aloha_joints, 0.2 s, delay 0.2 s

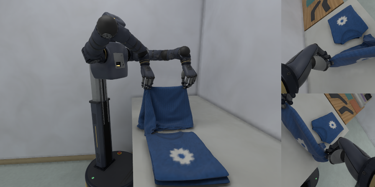R joints 113 31 -114 126 84 -85 133, 417 -111 271, -20 17 -97, 73 -63 -26, 0, tips 12 42 123, 22 51 126, 1 51 127, -13 47 122, -27 49 109. L joints 88 16 -86 70 84 -71 10, 616 10 271, -18 18 -97, -68 68 26, 0, tips 21 -37 125, 22 -54 127, 4 -49 126, -13 -47 122, -28 -48 109. Torso joints 800. Base. Camera 805 -940 447, -46 86 -23, 88 47 -2
[1.541, 0.276, -1.501, 1.223, 1.461, -1.239, 0.167, 0.00, 0.021, -0.037, 0.125, 0.022, -0.054, 0.127, 0.004, -0.049, 0.126, -0.013, -0.047, 0.122, -0.028, -0.048, 0.109, 1.979, 0.549, -1.982, 2.192, 1.462, -1.476, 2.321, 0.00, 0.012, 0.042, 0.123, 0.022, 0.051, 0.126, 0.001, 0.051, 0.127, -0.013, 0.047, 0.122, -0.027, 0.049, 0.109, 0.800, 0.000, 0.000, 0.000]

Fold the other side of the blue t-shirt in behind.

[1.515, 0.307, -1.516, 1.262, 1.444, -1.234, 0.182, 0.00, 0.020, -0.075, 0.105, 0.018, -0.027, 0.114, 0.005, -0.039, 0.120, -0.013, -0.047, 0.122, -0.028, -0.048, 0.109, 1.945, 0.507, -2.003, 2.196, 1.432, -1.446, 2.370, 0.00, 0.020, 0.075, 0.104, 0.018, 0.027, 0.114, 0.005, 0.038, 0.119, -0.013, 0.047, 0.122, -0.028, 0.049, 0.109, 0.801, 0.000, 0.000, 0.000]
